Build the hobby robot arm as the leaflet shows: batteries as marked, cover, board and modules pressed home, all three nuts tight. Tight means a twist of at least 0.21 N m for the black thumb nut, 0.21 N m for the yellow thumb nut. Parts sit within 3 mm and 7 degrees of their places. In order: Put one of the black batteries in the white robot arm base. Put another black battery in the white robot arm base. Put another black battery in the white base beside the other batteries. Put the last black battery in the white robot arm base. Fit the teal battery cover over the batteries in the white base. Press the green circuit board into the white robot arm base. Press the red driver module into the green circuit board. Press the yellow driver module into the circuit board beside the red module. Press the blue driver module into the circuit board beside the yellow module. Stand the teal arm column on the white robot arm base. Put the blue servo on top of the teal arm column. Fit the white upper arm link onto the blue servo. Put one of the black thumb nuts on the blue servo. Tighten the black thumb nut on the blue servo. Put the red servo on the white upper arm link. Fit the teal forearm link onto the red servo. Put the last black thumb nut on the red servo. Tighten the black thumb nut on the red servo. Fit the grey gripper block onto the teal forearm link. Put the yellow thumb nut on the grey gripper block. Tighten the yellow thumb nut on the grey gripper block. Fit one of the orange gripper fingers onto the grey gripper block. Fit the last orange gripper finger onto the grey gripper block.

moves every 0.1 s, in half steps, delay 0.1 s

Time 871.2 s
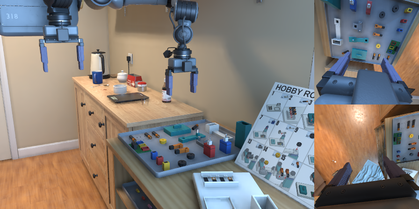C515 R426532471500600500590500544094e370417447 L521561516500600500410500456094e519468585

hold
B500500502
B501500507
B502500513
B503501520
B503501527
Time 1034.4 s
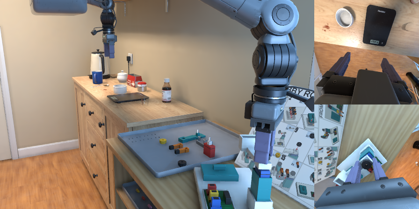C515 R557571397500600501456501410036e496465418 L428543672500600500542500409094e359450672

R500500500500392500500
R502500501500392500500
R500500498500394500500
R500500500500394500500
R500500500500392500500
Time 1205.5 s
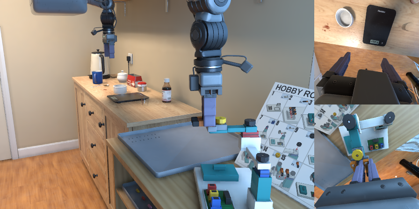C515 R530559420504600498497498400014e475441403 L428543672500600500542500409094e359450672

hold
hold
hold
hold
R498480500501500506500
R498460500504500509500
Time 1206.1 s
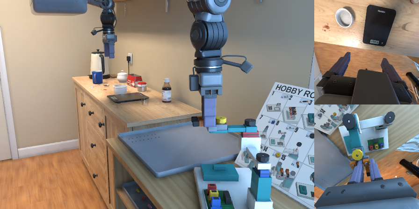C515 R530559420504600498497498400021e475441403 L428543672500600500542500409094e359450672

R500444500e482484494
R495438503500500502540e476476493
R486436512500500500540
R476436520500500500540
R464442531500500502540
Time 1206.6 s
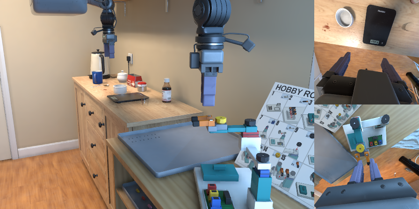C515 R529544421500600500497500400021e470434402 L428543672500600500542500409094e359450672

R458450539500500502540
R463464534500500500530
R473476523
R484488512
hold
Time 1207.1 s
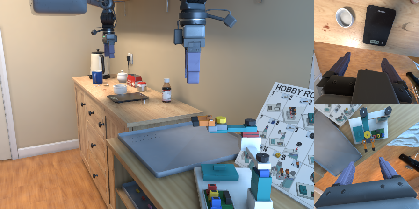C515 R519532430500600499497499400079e462426401 L428543672500600500542500409094e359450672

hold
hold
hold
hold
hold
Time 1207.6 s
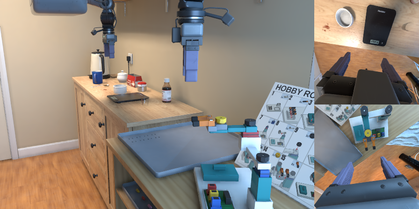C515 R519532430500600500497500400080e462425401 L428543672500600500542500409094e359450672

hold
hold
hold
hold
hold
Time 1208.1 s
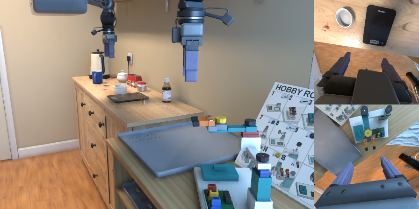C515 R519532430500600500497500400080e462425401 L428543672500600500542500409094e359450672

done
